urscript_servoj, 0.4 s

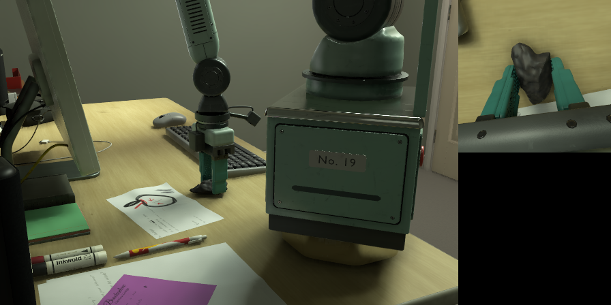R joints 7 54 -10 137 -36 -13 -28, 280 -114 760, 0 0 -100, -77 64 0, 41. Camera -102 788 1121, 34 -89 -29, -93 -36 0
servoj([0.1237, 0.9433, -0.1707, 2.3963, -0.6311, -0.2330, -0.4869])
rq_move(144)

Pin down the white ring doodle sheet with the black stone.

servoj([0.0151, 0.8762, -0.1075, 2.4027, -0.5546, -0.1554, -0.4154])
rq_move(160)
